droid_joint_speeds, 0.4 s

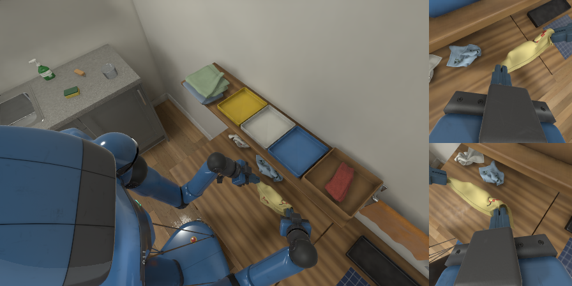R joints -1 19 123 37 -109 -33, 545 -82 278, 38 58 -72, 84 -55 0, 2. L joints -10 8 141 12 -106 -9, 497 94 281, 62 -32 -72, -45 -89 0, 2. Torso joints 658. Base. Camera 260 -185 1138, 15 52 -84, 91 -41 -9

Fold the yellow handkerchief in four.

[0.00, 0.00, 0.00, 0.00, 0.00, 0.00, 0.96, 0.00, 0.00, 0.00, 0.00, 0.00, 0.00, 1.00, 0.000, 0.000, 0.000, 0.000]
